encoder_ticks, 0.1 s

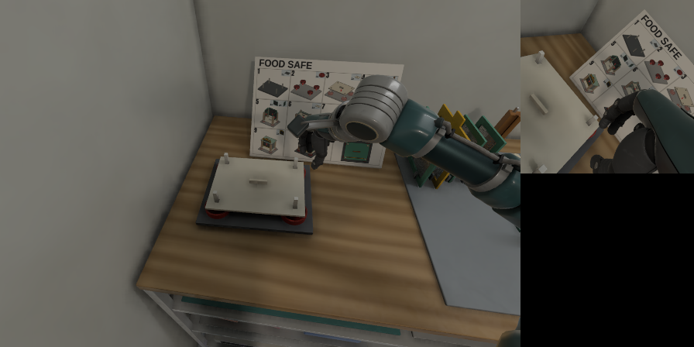R joints 65 61 -54 123 56 -81 49, 524 -180 182, 6 1 -100, 99 11 6, 34, tips 15 22 124, 24 72 126, 7 72 125, -10 40 66, -22 39 59. Torso joints 692. Base. Head -7 47. Camera 132 -15 563, 68 -9 -73, -13 -99 0
2785,2737,1430,3445,2685,1127,2606,34,15,22,124,24,72,126,7,72,125,-10,40,66,-22,39,59,692,0,0,2048,1963,2581

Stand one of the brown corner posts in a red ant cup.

2758,2859,1475,3433,2832,1234,2418,37,15,21,124,24,73,126,7,73,125,-10,40,66,-22,39,59,692,0,0,2048,1963,2581
